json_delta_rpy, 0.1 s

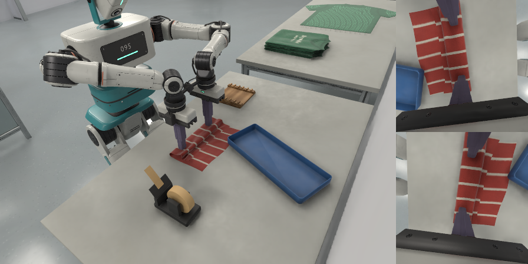R 504 -78 27, 0 0 -100, 99 11 0, 0. L 489 85 28, 0 0 -100, -99 -11 0, 0. Base. Camera 1065 -519 659, -57 53 -63, 73 68 -8

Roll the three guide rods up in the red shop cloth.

{"right": {"position": {"x": 0.3, "y": -0.5, "z": 2.1}}, "left": {"position": {"x": 1.2, "y": 0.0, "z": 1.3}}}
